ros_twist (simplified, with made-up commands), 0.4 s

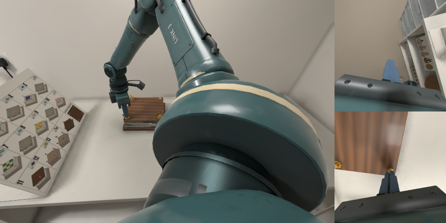R 449 -447 92, 0 0 -100, -74 67 0, 2. L 428 251 203, 37 -1 -93, -1 -100 0, 0. Base. Head -64 40. Camera 66 -77 522, 33 -69 -64, -90 -43 0

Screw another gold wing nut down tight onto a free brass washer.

right_twist: {linear: {x: 0.000, y: 0.000, z: 0.002}, angular: {x: 0.00, y: 0.00, z: 0.01}}
right_gripper: {position: 0.041}
left_twist: {linear: {x: 0.000, y: 0.000, z: 0.000}, angular: {x: 0.00, y: 0.00, z: 0.00}}
left_gripper: {position: 0.000}
cmd_vel: {linear: {x: 0.000, y: 0.000}, angular: {z: 0.000}}
head: {pan: 0.00, tilt: 0.00}
